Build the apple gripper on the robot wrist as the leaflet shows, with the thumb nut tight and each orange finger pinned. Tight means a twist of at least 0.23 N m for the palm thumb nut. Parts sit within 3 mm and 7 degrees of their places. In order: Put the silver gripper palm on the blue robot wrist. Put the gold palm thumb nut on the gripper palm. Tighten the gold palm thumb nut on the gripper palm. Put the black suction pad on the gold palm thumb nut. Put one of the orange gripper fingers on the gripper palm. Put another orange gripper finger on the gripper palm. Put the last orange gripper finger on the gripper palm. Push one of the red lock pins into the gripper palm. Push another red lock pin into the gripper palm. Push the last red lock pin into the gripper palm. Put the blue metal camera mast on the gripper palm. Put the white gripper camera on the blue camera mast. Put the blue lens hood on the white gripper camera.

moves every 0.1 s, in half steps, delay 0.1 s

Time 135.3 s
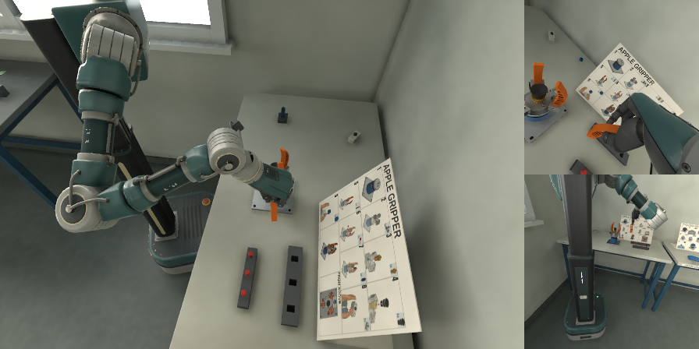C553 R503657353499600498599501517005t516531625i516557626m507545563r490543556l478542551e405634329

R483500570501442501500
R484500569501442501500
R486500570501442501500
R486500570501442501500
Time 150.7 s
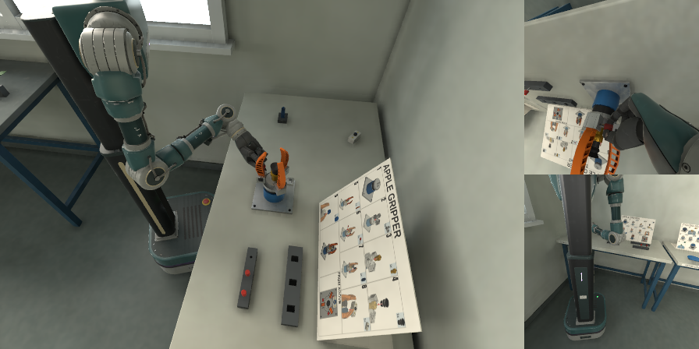C553 R496690402559484421526597500002t515535625i516559626m507545565r490542558l478541553e409671384

R495498490
R497498489
R497498489
R497498489
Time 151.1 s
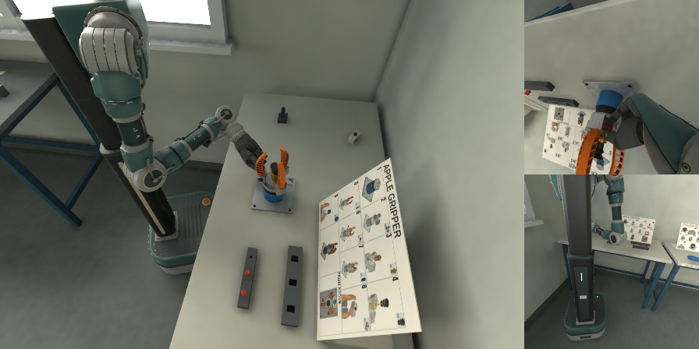C553 R495690400559484421526597500002t515535625i516559626m507545565r490542558l478541553e408671382

R497500492
R497500500
hold
hold
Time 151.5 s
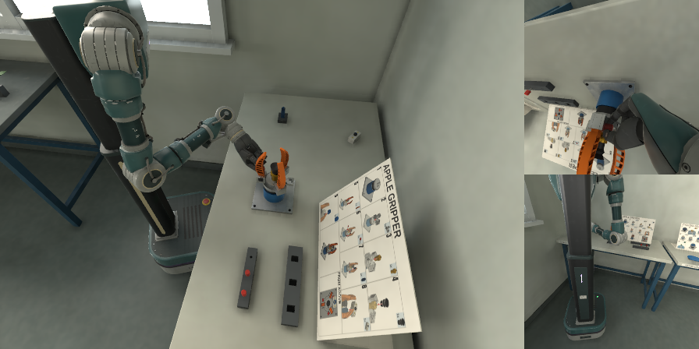C553 R495690400559484421526597500002t515535625i516559626m507545565r490542558l478541553e408671381

hold
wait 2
R498500496t501505499i501495499
Rt500501500i500499500
R498500496500502500500t500499500i500501500
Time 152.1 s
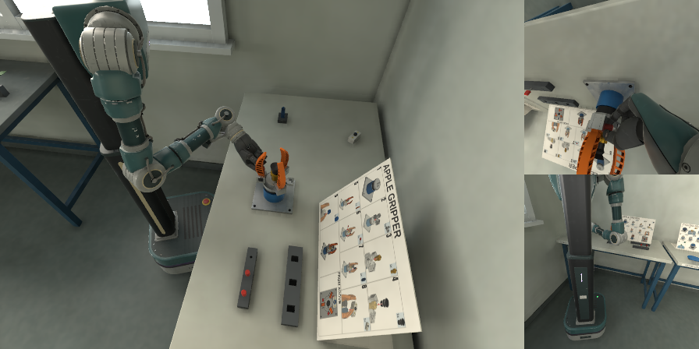C553 R495690400559484421526597500003t515534625i516560626m507545565r490542558l478541553e408671381

Rt500499500i500502500
R499500499t500498500i500503500
Rt500498500i499504500
R499500499500502500500t500493499i499509499m500500502r500500502l500500502
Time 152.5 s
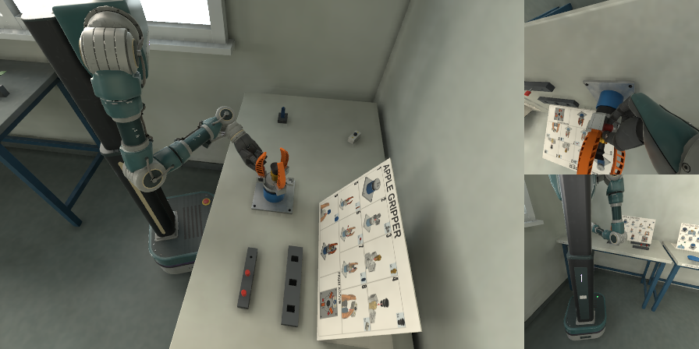C553 R495690400559484420526597500006t515532625i515561626m507545565r490542558l478541553e408671382

R497500503t500489499i499515499m500501504r501498503l500499504
R490498526501502499500i500515499m500499507r500499506
R479490545505504494500i500511500m499500504l500500503
R464466519518514486500i500502501m499499505r500500504l500500502
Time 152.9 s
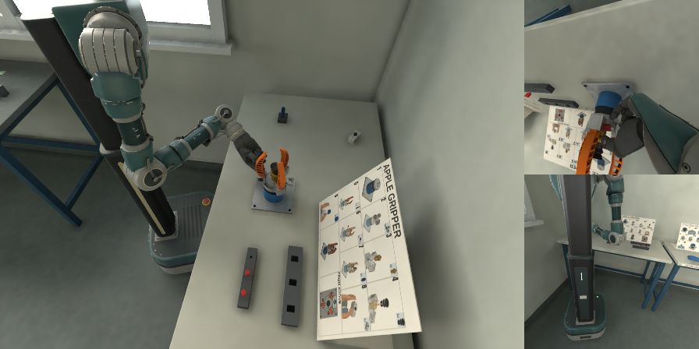C553 R494690403557485419527596501022t515523624i515575624m507544570r490540562l478540556e408671384

R452442476531522477500i500496501
R449430443537524471500r500500502l501500501
R453430429538524469500l501500501
R464440417538526469500i500498500m500500501
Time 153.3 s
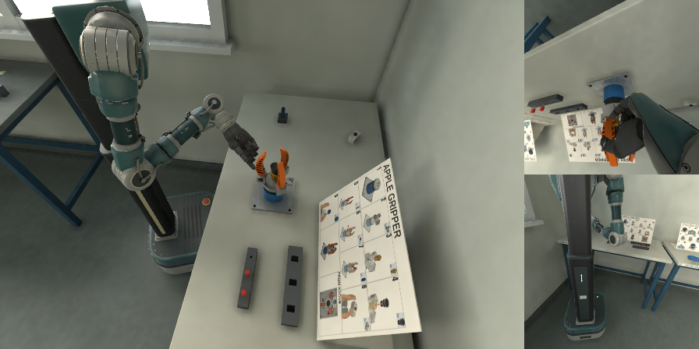C553 R483676394540499409547586520022t515521624i515573625m506543573r490540566l479540558e397669380

R474454409538528469500l500499501
R482474400535526470500
R488490393535526470500
R491498390537526471500
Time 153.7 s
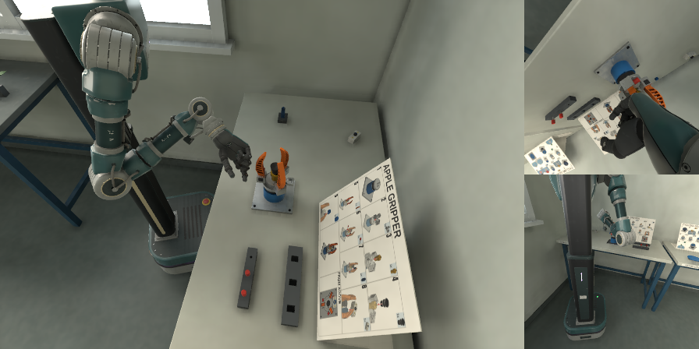C553 R478671375525515405567568529022t514521624i515572625m506543574r490540566l478539559e389664371

R494502390537524471500
R498510394538524469500
R504522399538526469500
R512538409537526471500
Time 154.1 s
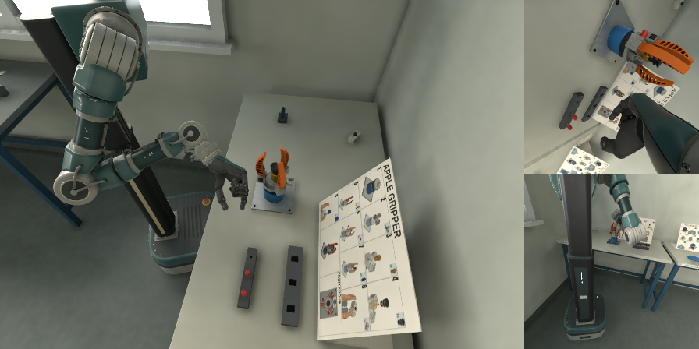C553 R477673351513539409586542530022t514521624i515572625m506543574r490540566l478539559e376654361

R519550415537524471500
R527560419538524469500
R528564420537524471500
R529562432530520476500
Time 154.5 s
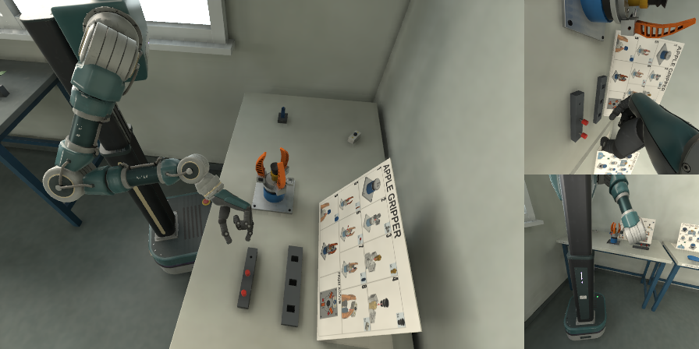C553 R481685333508561421597514521022t514521624i515572625m506543574r490540566l478539559e372652362

R525554448524516482500
R515540471515508489500
R506526490504502496500
R501512499
